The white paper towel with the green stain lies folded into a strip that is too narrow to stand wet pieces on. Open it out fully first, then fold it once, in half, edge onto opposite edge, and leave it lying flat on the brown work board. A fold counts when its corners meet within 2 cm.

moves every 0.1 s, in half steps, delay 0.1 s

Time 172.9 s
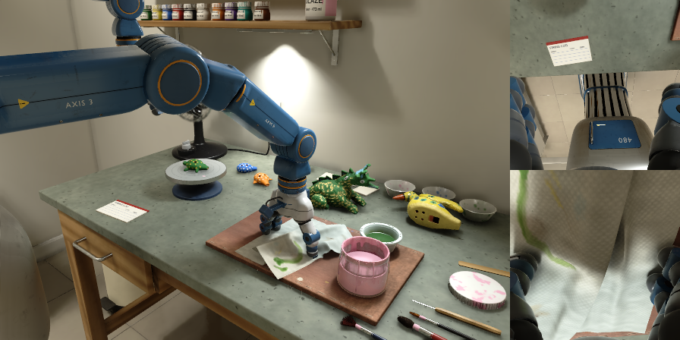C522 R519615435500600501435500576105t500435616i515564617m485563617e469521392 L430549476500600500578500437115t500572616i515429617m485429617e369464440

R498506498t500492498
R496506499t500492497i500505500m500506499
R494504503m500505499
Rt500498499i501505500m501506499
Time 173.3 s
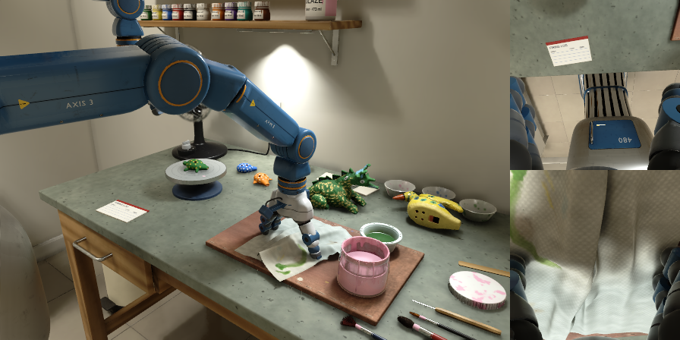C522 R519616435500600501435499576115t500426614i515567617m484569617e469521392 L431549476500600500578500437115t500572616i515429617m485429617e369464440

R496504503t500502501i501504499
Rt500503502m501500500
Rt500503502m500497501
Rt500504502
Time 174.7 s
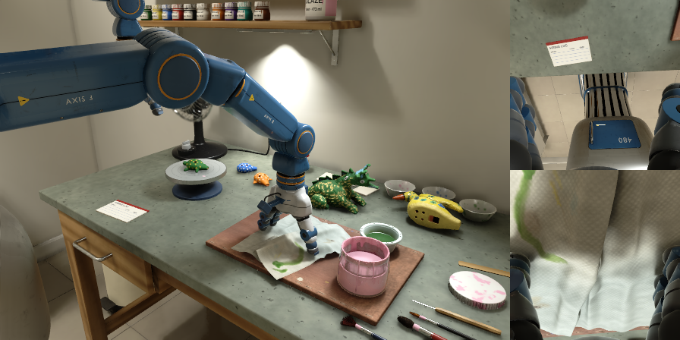C522 R518613436499600501435499576115t500431616i515569618m485569618e468518392 L431549476500600500578500437115t500572616i515429617m485429617e369464440

R499482494t500502499i500497499m500497499
R499492494500498500500m500499498
R497498492500496500500t500497497i500501498m500501498
R497502492t500500498i500499499m500499499
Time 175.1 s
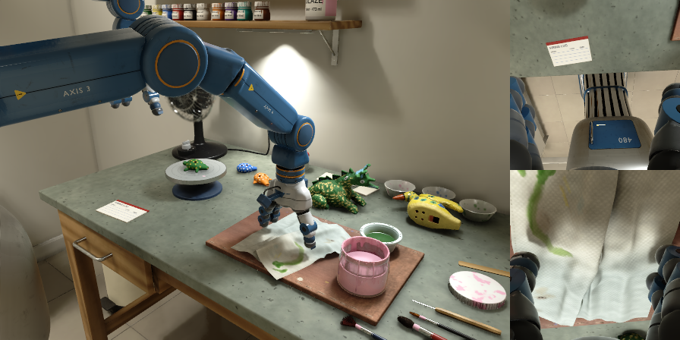C522 R518609435500600501434499575103t500437618i515563619m485562619e468514391 L431549476500600500578500437115t500572616i515429617m485429617e369464440

R497500494500498498500t500502499i500497499m500497499
R497500494500496500500t500503499i500496499m500496499
R497500492t500504500m500496500
R499500492500498500500t500504500i500496500m500495500
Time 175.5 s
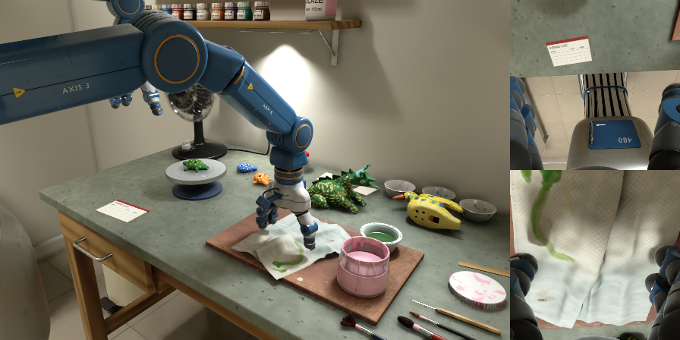C522 R517610433500600501432499573100t500438616i515561618m485560617e468513390 L431549476500600500578500437115t500572616i515429617m485429617e369464440

R497500492500496500500t500505500i500495500m500495500
R497500492t500505500i500495500m500495500
R497500494500498500500t500504500i500495500m500495500
R497500494500498500500t500505500i500495500m500495500
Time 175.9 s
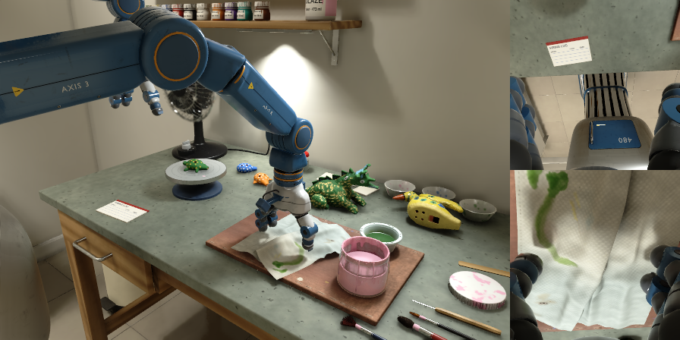C522 R516610432500600501431499572090t500443616i515556617m485555617e469511389 L431549476500600500578500437115t500572616i515429617m485429617e369464440

R497500492500496500500t500504500i500495500m500495500
R497500492t500505500i500495500m500495500
R497500494500498500500t500504500i500495500m500495500
R497500494500496500500t500505500i500495500m500495500
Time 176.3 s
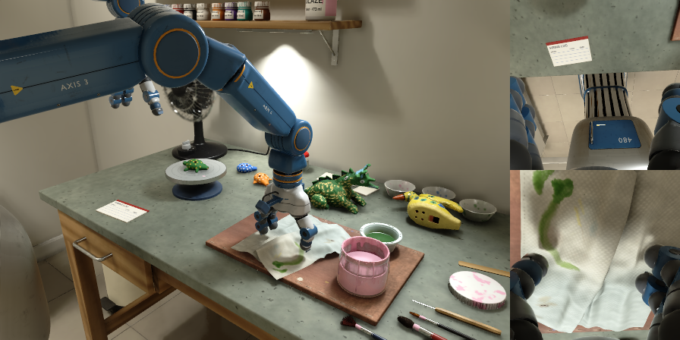C522 R516610430500600501429499570080t500447616i515551617m485550617e469510388 L431549476500600500578500437115t500572616i515429617m485429617e369464440

Rt500505500i500495500m500495500
Rt500505500i500495500
R500498498t500501500i500499500m500499500
Rt500505500i500495500m500495500
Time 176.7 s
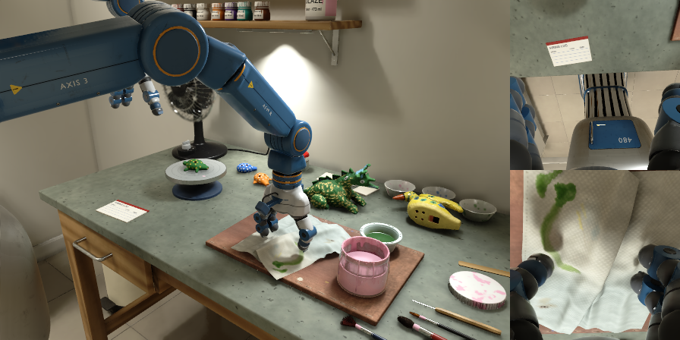C522 R515610430500600501428499569070t500453616i515546617m485545617e469510388 L431549476500600500578500437115t500572616i515429617m485429617e369464440

Rt500502500i500499500m500498500
Rt500506500i500495500m500495500
R498500500t500503500i500497500m500498500
R496504503i500498500
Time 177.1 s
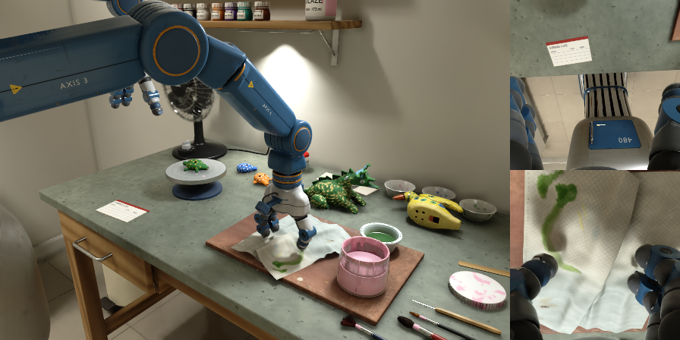C522 R515610429500600501428499569065t500456616i515543617m485543617e469510388 L431549476500600500578500437115t500572616i515429617m485429617e369464440

R494508503t500505499i500495500m500495500
R494510503t500501500i500499500m500499500
R494512503t500505499i500496499m500496499
R498512502t500501500i500498500m500499500
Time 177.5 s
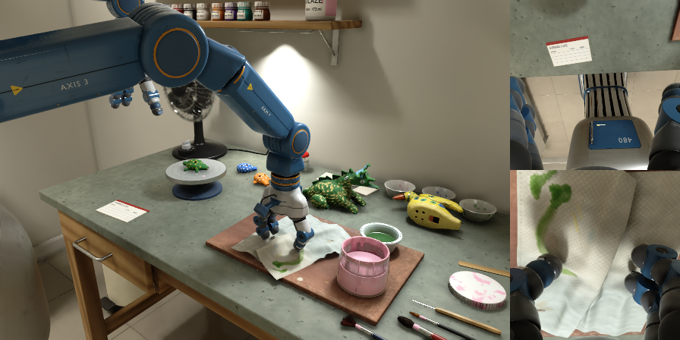C522 R515612430499600501428499569057t500460616i515540617m485539617e469510388 L431549476500600500578500437115t500572616i515429617m485429617e369464440

R500512500t500504500i500497500m500497500
R500512498t500499500i500499500m500500501
R498510498
R498508500
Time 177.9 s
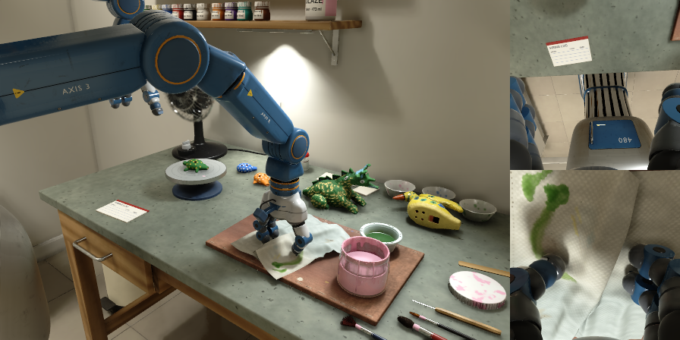C522 R514615430499600500428499569053t500462616i515538617m485538617e469513389 L431549476500600500578500437115t500572616i515429617m485429617e369464440

R498508500t500496500i500503500m500503499
R498508500t500495501m500504500
R498508500t500495501i500503500m500505500
R496508503t500492501i500506500m500507500
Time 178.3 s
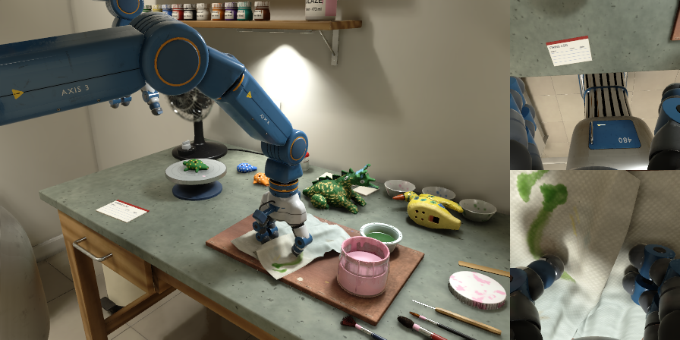C522 R514615431500600501428500569055t500461615i515538617m485538617e469513389 L430549476500600500578500437115t500572616i515429617m485429617e369464440

hold
R496508501t500489500i500509500m500509500
R498508500t500491500i500506500m500507500
R498508500t500487500i500510501m500510500
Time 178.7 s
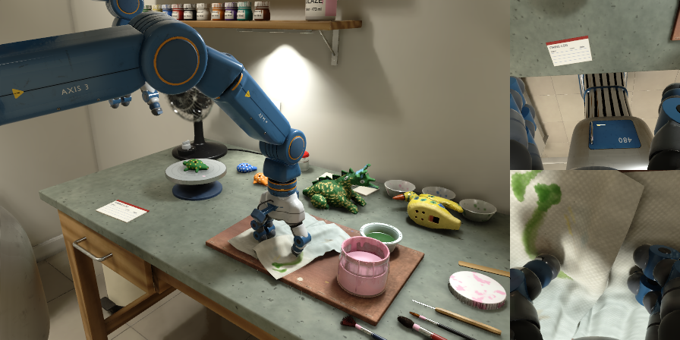C522 R513615431500600500428500569064t500457616i515543617m485543617e469513390 L430549476500600500578500437115t500572616i515429617m485429617e369464440

R496508501t500491500m500508500
R496508501t500489499i499512500m500511499
R494508503t500495500i500512500m500510500
R492508503t500498500i500516499m500508499
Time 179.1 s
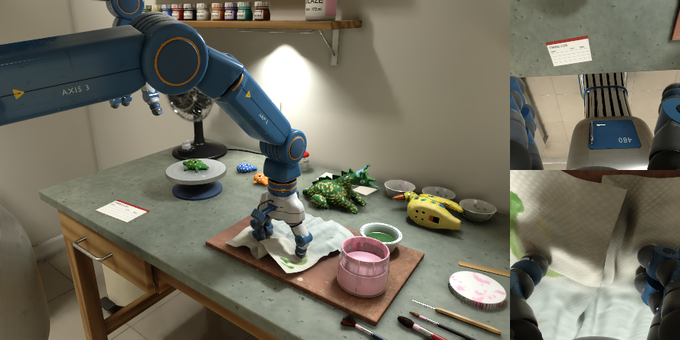C522 R513615432500600501428499569080t500445616i515546617m485551617e469513390 L431549476500600500578500437115t500572616i515429617m485429617e369464440

R493506505i500517498m500503500
R493506505i500519498m500500501
R493506505t500499501i500517498m500500501
R492506503t500498501m500501501
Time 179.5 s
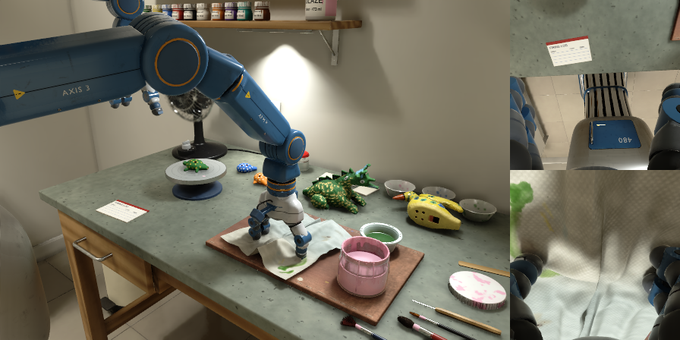C522 R513615432499600501428499569094t500442615i515559616m485557617e468513390 L431549476500600500578500437115t500572616i515429617m485429617e369464440

R494506503t500496501i500499501m499504501
R494506503t500495500i500494502m499507500
R494506503t500494500i500494502m499510500
R492506503t500494499i500497501m499512499
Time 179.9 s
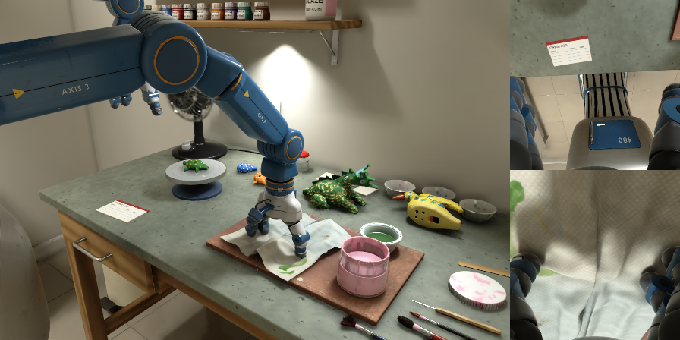C522 R512615433500600501428499569099t500439616i515566616m485556618e468513390 L431549476500600500578500437115t500572616i515429617m485429617e369464440

Rt500493499i500501501m500512498
R496506501t500493498i500502500m500511497
R496504501t500492498i500504500m500509497
Rt500493498i500505499m500508497
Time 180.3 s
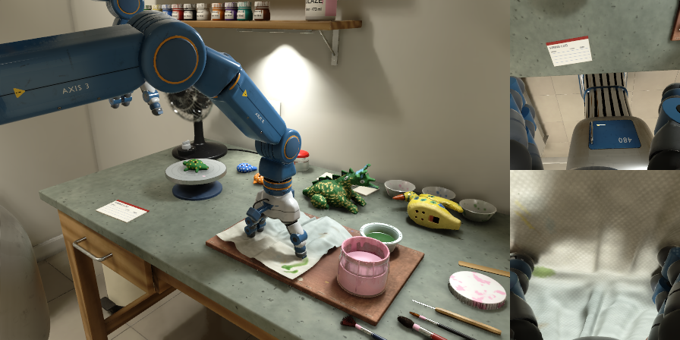C522 R511615434500600501428499569110t500433616i515564618m484567617e468513391 L430549476500600500578500437115t500572616i515429617m485429617e369464440

R494504503t500494498i500506499m500507498
R494502503t500495497i500507499m500506498
Rt500497498i500507499
R496502501t500500501m500498502
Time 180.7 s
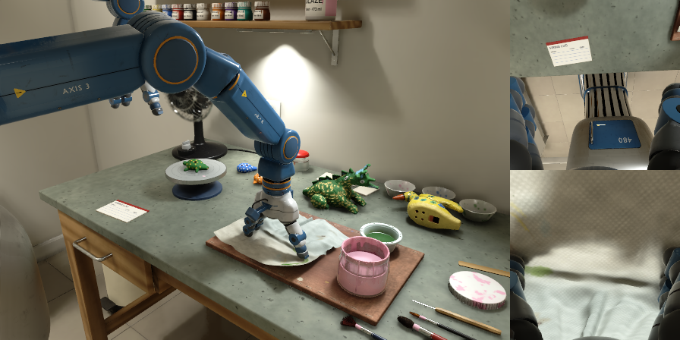C522 R510616434499600501428499569115t500426614i515569617m485575615e468513392 L431549476500600500578500437115t500572616i515429617m485429617e369464440

Rt500503503m500495503
Rm500494503
R500500500t500504503i500499501
Rt500504502i500498501m500497501
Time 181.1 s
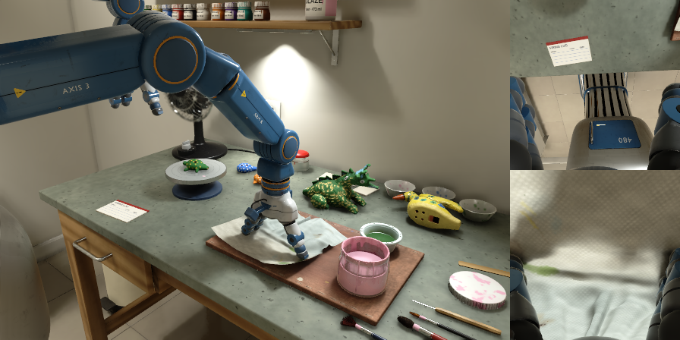C522 R510616434500600501428499569115t500425614i515574616m485573616e467513392 L431549476500600500578500437115t500572616i515429617m485429617e369464440

Rt500504502i500497501m500497501
Rt500504502i500497501
Rt500504502i500497501
Rt500504502i500497501
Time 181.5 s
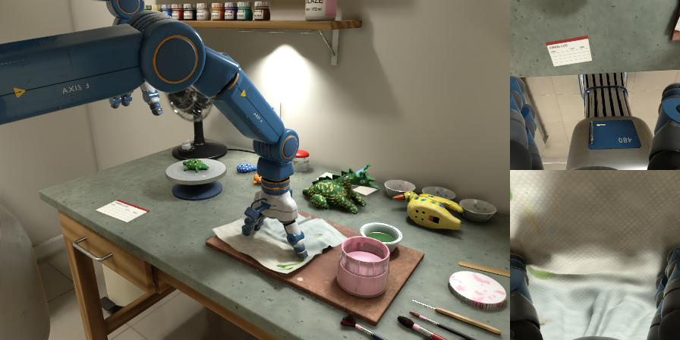C522 R510616435500600501428499569115t500427615i515572617m485571617e467513392 L431549476500600500578500437115t500572616i515429617m485429617e369464440

Rt500504502m500498501
Rt500504502
Rt500504502
Rt500504502m501498501
R500500498t500504502i501498501
R500494498t500504502
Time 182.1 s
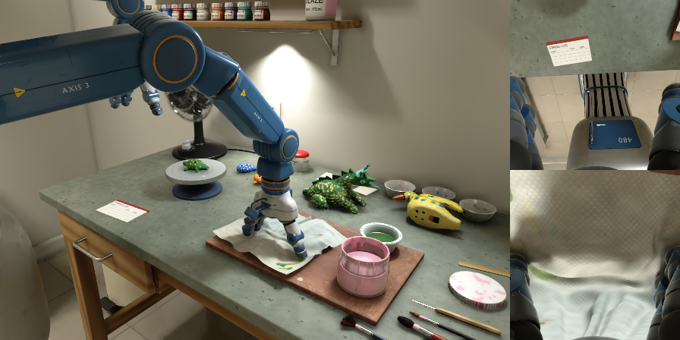C522 R510615435500600500428500569115t500428615i515571617m485570617e467513392 L431549476500600500578500437115t500572616i515429617m485429617e369464440

R500482500t500504501i500495500m500495500
R500466502t500504500
R503458506t500507499i500492499m499492499
R510462512504502497500t500509499i500490499m500490499
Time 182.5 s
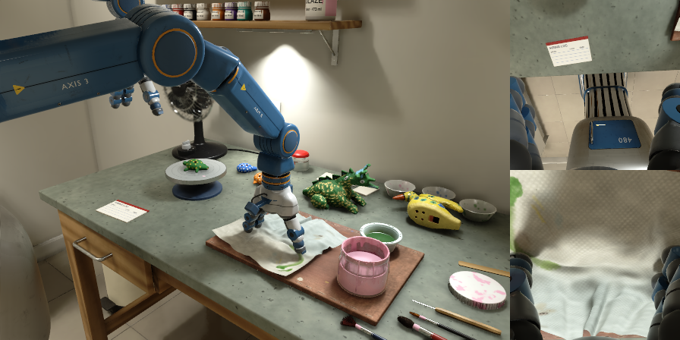C522 R510612435500600500428499569111t500432617i515566618m485566618e467510391 L431549476500600500578500437115t500572616i515429617m485429617e369464440

R518470519507502495500t500510499i500489500m500489500
R523480526509502494500t500510499i500489500m500489500
R528486531511502492500t500510500i500488500m500488500
R530488533511504492500t500506500i500499500m500499500
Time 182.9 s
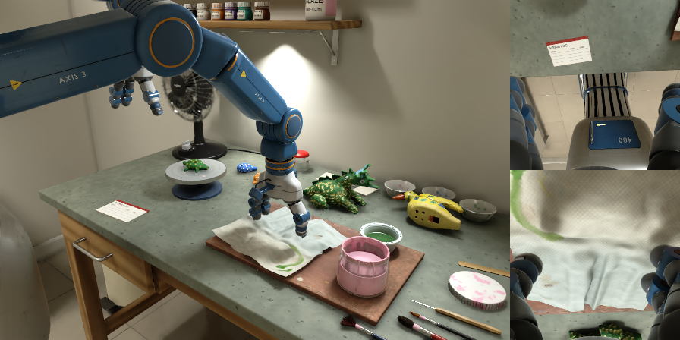C522 R514605439503600505429498570089t500443616i515555618m485555618e467507391 L431549476500600500578500437115t500572616i515429617m485429617e369464440

R531490535511504492500t500506500i500496500m500496500
R531490535511504492500t500502500i500497500m500497500
R531490535512504490500t500504500
R531490535512504490500t500500499i500499500m500499500
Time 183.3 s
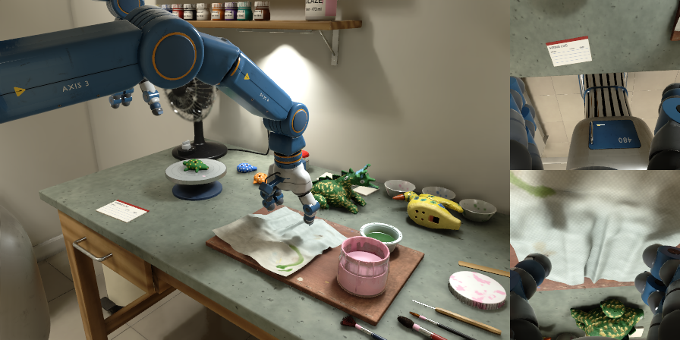C522 R521603447509599513430497572077t500450616i515550618m485549618e467512392 L431549476500600500578500437115t500572616i515429617m485429617e369464440

R526492530509502492500t500505500i500497500m500497500
R515496516506500497500t500501500i500499500m500499500
R505498503t500503500i500498500m500498500
Rt500507499i500494499m500494499
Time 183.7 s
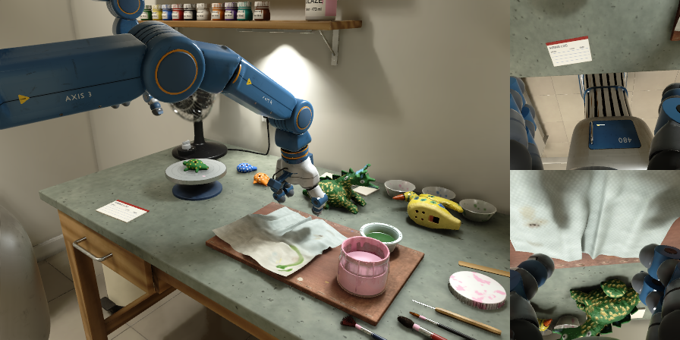C522 R526601453514597519431496573072t500453616i515547618m485547618e467517394 L431549476500600500578500437115t500572616i515429617m485429617e369464440

Rt500501500i500499500m500499500
Rt500499500
R500500500t500498500i500501500m500501500
R508514501505504493500
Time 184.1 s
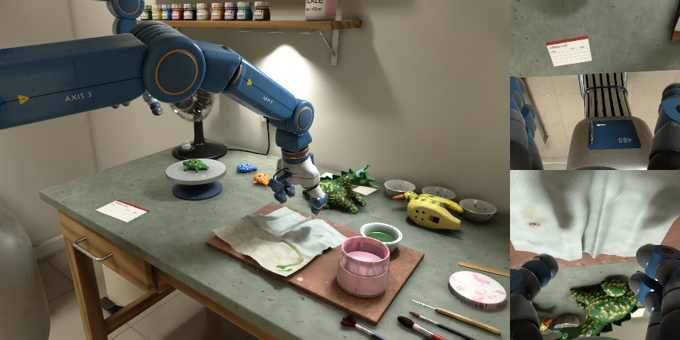C522 R526601452514597519431496573067t500455616i515545617m485545617e467517394 L431549476500600500578500437115t500572616i515429617m485429617e369464440

R516532501512506488500i500499500
R516540501514506485500
R514540499512504488500
R510534500509502492500
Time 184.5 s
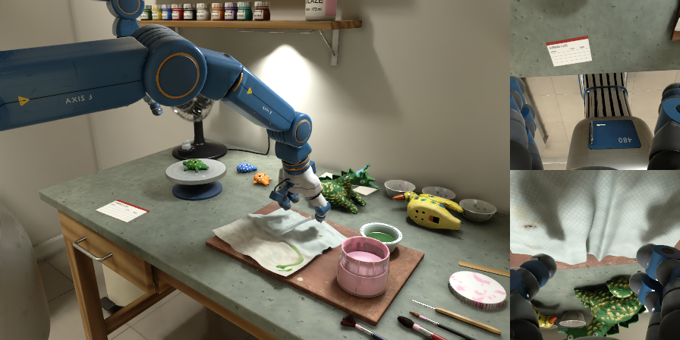C522 R529607453522594525434496575068t500454616i515545617m485545617e467518393 L431549476500600500578500437115t500572616i515429617m485429617e369464440

R504528499
R502520500
R500516500
R498510500
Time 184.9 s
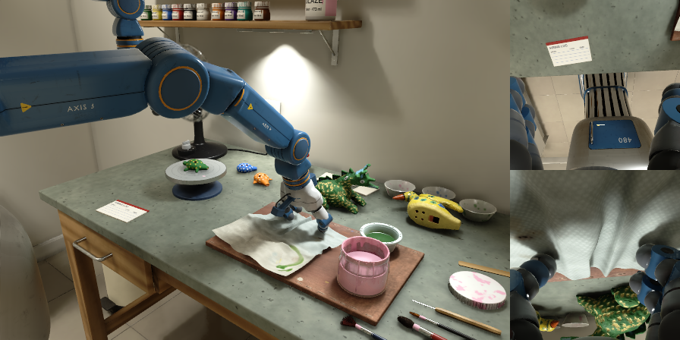C522 R530614453525592528434495575068t500454616i515544617m485545617e468523393 L431549476500600500578500437115t500572616i515429617m485429617e369464440

R500508498i500501500
hold
hold
R498506500t500498501i501502501m500501500
R498506502t500496501i501504501m500502500
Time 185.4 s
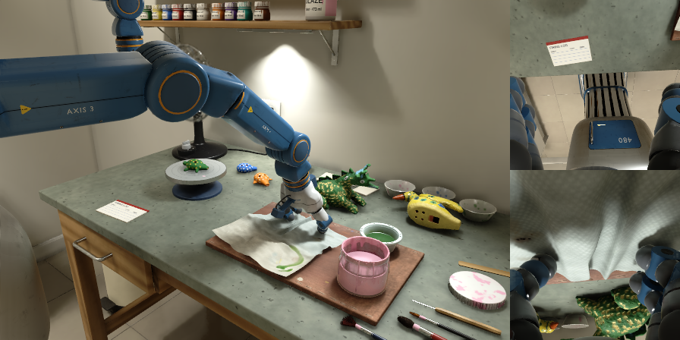C522 R530614453525592529434494575067t500454615i514544617m485545617e468523393 L430549476500600500578500437115t500572616i515429617m485429617e369464440

R496506503t500493500i501508501m500505500
R496508503t500495500i501506501m500502500
R496508503t500491499i502512500m500506500
R495508505498500498500t500495500i502510500m500502500
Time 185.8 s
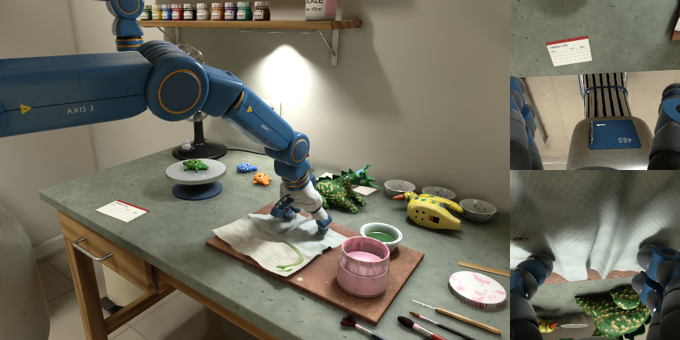C522 R530614453525592529434495575074t500450616i514546617m485548617e468523393 L430549476500600500578500437115t500572616i515429617m485429617e369464440

R493508505t500491499i503515499m500506500
R493508505t500498500i503512500m500503500
R494506503t500496500i504515499m500507500
R494506503t500499500m500504500
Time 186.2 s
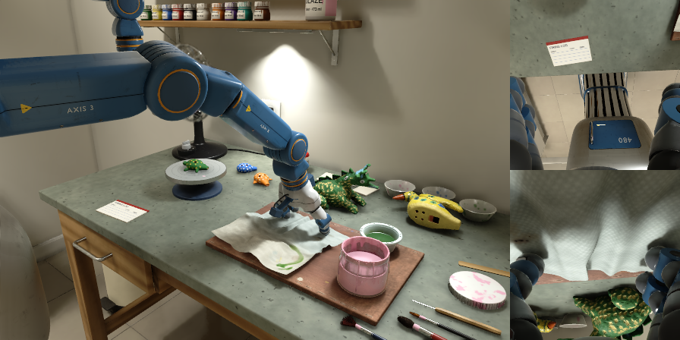C522 R529614454526592529434495575088t500443616i514555617m485552617e467523394 L431549476500600500578500437115t500572616i515429617m485429617e369464440

R495506505t500496500i504511498m500507500
R494504503t500496500i502507498
Ri501504499
Rt500498501i499496501
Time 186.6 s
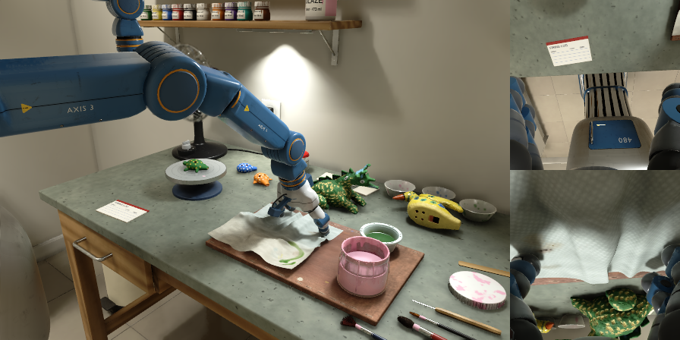C522 R528615455526592528434496575100t500439615i517567616m485558618e467523395 L431549476500600500578500437115t500572616i515429617m485429617e369464440

Ri498492502
Rt500501501i498496502
Rt500503500i499496502m500499500
hold
hold
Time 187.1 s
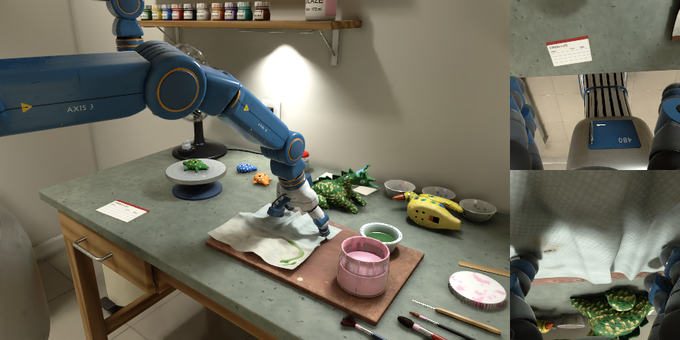C522 R528615455526592528434496575101t500439616i516566617m485559618e467523395 L431549476500600500578500437115t500572616i515429617m485429617e369464440

R500504498
R502506498500500502500t500499500m500502500
R502506498503500504500t500498500i500496500m500503500
R501508496t500496500i500497500m500504500
R503508493t500495500i499500500m500504500
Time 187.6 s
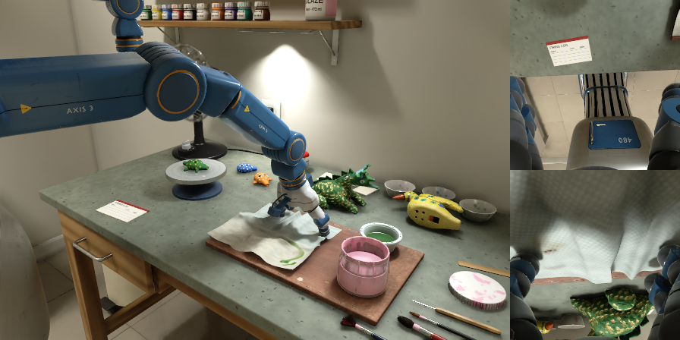C522 R528614455525592529434495575100t500439616i516563617m485560618e467524394 L430549476500600500578500437115t500572616i515429617m485429617e369464440

R505508493i500501500m500502500
R504508491t500493500i500504501m500504500
R504508491i500502501m500502500
R504508491t500493499i500505500m500505500
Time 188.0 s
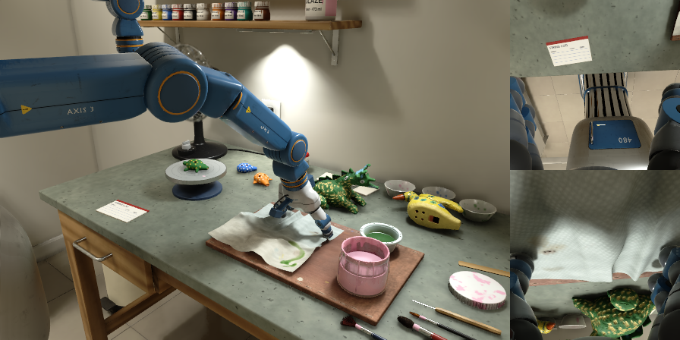C522 R529615454525592529434495575109t500433616i515566617m485564618e467524394 L430549476500600500578500437115t500572616i515429617m485429617e369464440

R504508491t500493498i500502500
R506508489t500492496i500504500m500505500
R506506489500502502500t500494496i500502500
hold
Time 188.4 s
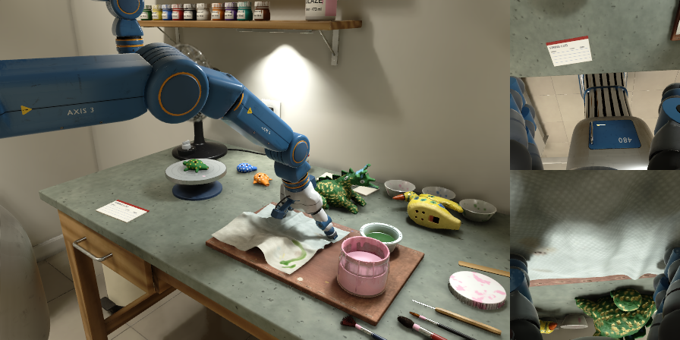C522 R530615453526592528434495575115t500427615i515571617m485570617e468524393 L430549476500600500578500437115t500572616i515429617m485429617e369464440

R499504496500500502500t500498498
Rt500501500
Rt500504502
R500502498t500506504i501498501
R500496498t500509505
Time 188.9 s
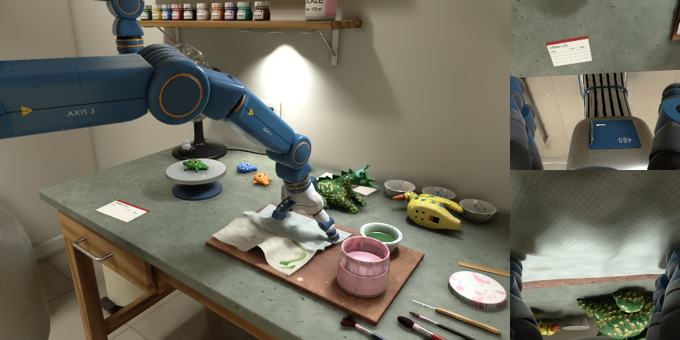C522 R531615453525593528434495575115t500425613i515572617m485571617e468524393 L431549476500600500578500437115t500572616i515429617m485429617e369464440

R498486498t500511505
R493470495t500511505
R487454486t500503502i500498500m500497500
R476450478496498503500t500504499i500492500m500492500
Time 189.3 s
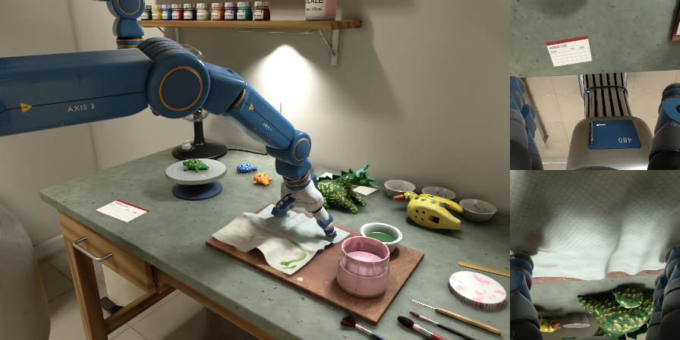C522 R530612452525593528434495575114t500434618i515570618m485571618e468520392 L431549476500600500578500437115t500572616i515429617m485429617e369464440

R466452472491496508500t500506498i500489500m500488500
R457458467486494511500t500506497i500490499m500490499
R450460462484492513500t500502499i500498500m500498500
R448460459482492513500t500501500i500498500m500498500e482440493
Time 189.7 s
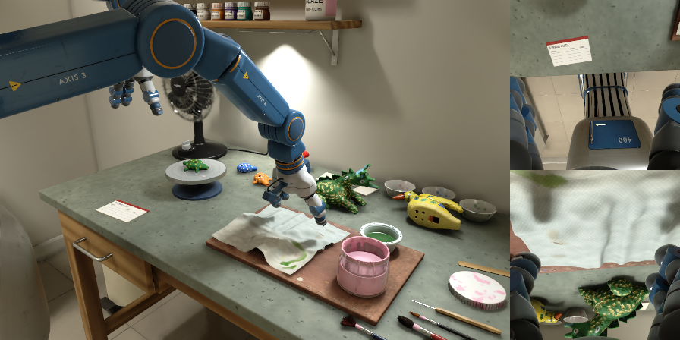C522 R523602446520595523433496574097t500440617i515560618m485560618e467505389 L431549476500600500578500437115t500572616i515429617m485429617e369464440

R445462457482492513500t500501499i500498499m500498499
R443462457482490513500t500501500i500498500m500498500
R445462457481490516500t500506501i500495501m500495501
R445462457481492516500t500501500i500498500m500498500
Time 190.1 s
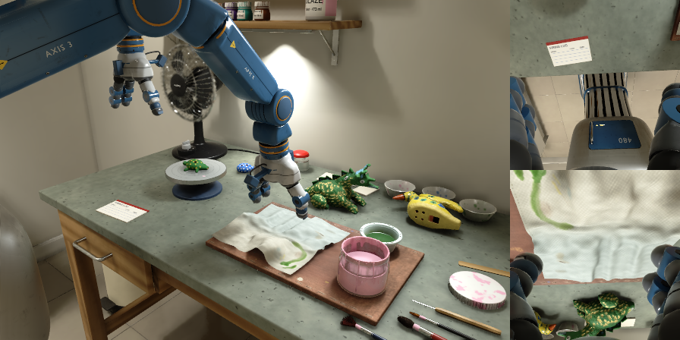C522 R511594437510599512428499569093t500442617i515557618m485557618e463492387 L431549476500600500578500437115t500572616i515429617m485429617e370464440

R446464459482492513500t500502500i500497500m500497500
R465476474487494508500t500497499i500501499m500501499
R486492490t500500499i500499500m500499500
R498500498t500506500i500495500m500495500
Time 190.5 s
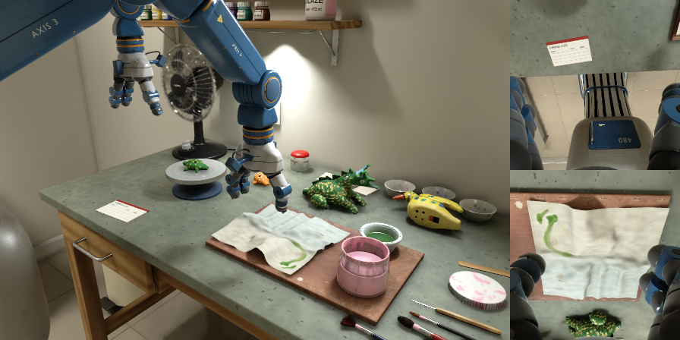C522 R501587429501600501424500565089t500444617i515555618m485555618e460484384 L430549476500600500578500437115t500572616i515429617m485429617e370464440

Rt500499500i500499500m500499500
R500502500t500499500i500501500m500501500
R500530498t500497499
R502564498502500502500
